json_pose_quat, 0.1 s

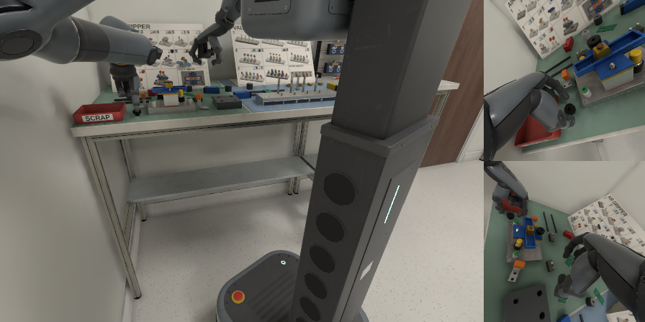R 511 -29 987, 1 1 -100, 89 46 1, 21, tips 17 21 108, 26 72 109, 6 44 75, -13 40 67. L 525 234 887, -1 0 -100, -98 18 1, 21, tips 17 -20 124, 26 -73 125, 6 -44 74, -13 -40 66. Base. Camera -278 454 1104, 68 -55 -48, -63 -78 1
{"right": {"position": [0.511, -0.029, 0.987], "rotation": [0.001, 0.518, 0.855, 0.005], "gripper": 0.021, "thumb": [0.017, 0.021, 0.108], "index": [0.026, 0.072, 0.109], "middle": [0.006, 0.044, 0.075], "ring": [-0.013, 0.040, 0.067]}, "left": {"position": [0.525, 0.234, 0.887], "rotation": [0.005, 0.642, -0.767, -0.001], "gripper": 0.021, "thumb": [0.017, -0.020, 0.124], "index": [0.026, -0.073, 0.125], "middle": [0.006, -0.044, 0.074], "ring": [-0.013, -0.040, 0.066]}, "base": [0.000, 0.000, 0.000]}

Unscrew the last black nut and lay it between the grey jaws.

{"right": {"gripper": 0.020}, "left": {"position": [0.527, 0.227, 0.913], "rotation": [0.004, 0.591, -0.807, -0.002], "gripper": 0.022, "middle": [0.006, -0.044, 0.075]}}
